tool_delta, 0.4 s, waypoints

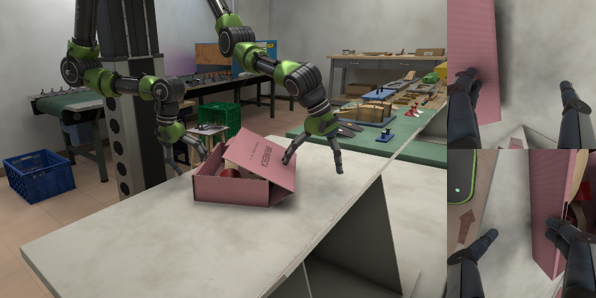R -115 365 879, 49 87 -12, 84 -50 -20, 78, tips 0 -48 146, 12 47 147, -12 47 147. L 240 344 802, -15 99 -3, 96 14 -24, 126, tips 0 75 146, 12 -79 144, -12 -74 147. Base. Camera 1213, -1 34 94, 100 4 0

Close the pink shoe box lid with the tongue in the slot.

R499500500500500500501t500500500m500501499 L501499508496500500498t500500500i500519507m500500500 B500500500
